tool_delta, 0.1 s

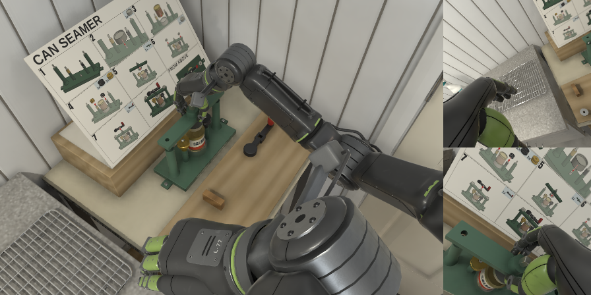R -75 665 598, -2 100 -1, -82 -1 57, 28, tips 15 27 124, 23 70 125, 6 70 125, -10 42 56, -22 42 51. L -20 429 137, 0 100 0, 92 0 -39, 96, tips 15 12 123, 21 -106 124, 4 -106 125, -13 -107 122, -28 -104 102. Base. Camera 825, -1 80 60, 100 1 0

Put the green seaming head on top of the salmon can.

R500499504500500500485t503529489i498484496m500485495r500500500l500500500 L500500500 B500500500
